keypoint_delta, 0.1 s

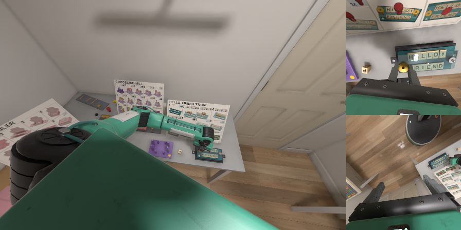R 528 332 36, 0 100 0, -88 0 48, 110. L 183 763 300, 0 100 0, 92 0 -40, 25. Base. Head 29 52. Camera 827, 0 78 62, 100 0 0

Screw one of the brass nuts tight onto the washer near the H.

R500500500 L499503501476500507525500492 B500500500
